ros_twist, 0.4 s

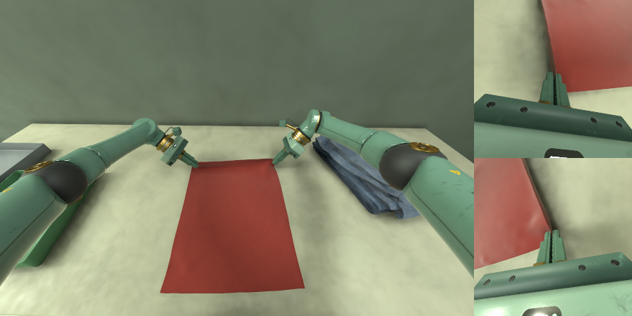R 619 -159 833, -14 57 -81, 96 -11 -25, 2. L 604 168 830, -14 -72 -68, -96 26 -7, 2. Base. Head 0 46. Camera 175 0 1307, 70 0 -72, 0 -100 0

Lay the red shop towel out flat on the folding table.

right_twist: {linear: {x: 0.021, y: 0.002, z: -0.021}, angular: {x: 0.00, y: 0.00, z: 0.00}}
right_gripper: {position: 0.000}
left_twist: {linear: {x: 0.016, y: 0.000, z: -0.014}, angular: {x: 0.00, y: 0.00, z: 0.00}}
left_gripper: {position: 0.000}
cmd_vel: {linear: {x: 0.000, y: 0.000}, angular: {z: 0.000}}
head: {pan: 0.00, tilt: 0.00}
